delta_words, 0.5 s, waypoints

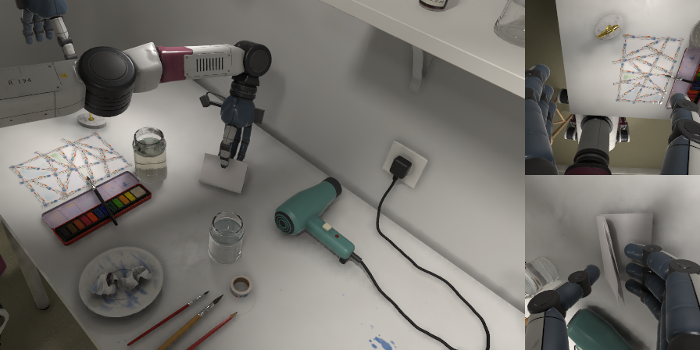R 5 682 770, -13 89 -43, 24 45 86, 27, tips 0 -23 145, 23 22 147, 0 22 147, -23 21 147. L -388 507 875, 0 100 0, 71 0 -70, 126, tips 0 76 145, 23 -74 147, 0 -74 147, -23 -74 147. Camera 1481, 9 68 73, 99 -13 0

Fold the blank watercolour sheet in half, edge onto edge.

R left 6 down 28 near 20 tipaway 2 tipright 1 open 1t500500500i500500500m500500500r500500500 L right 0
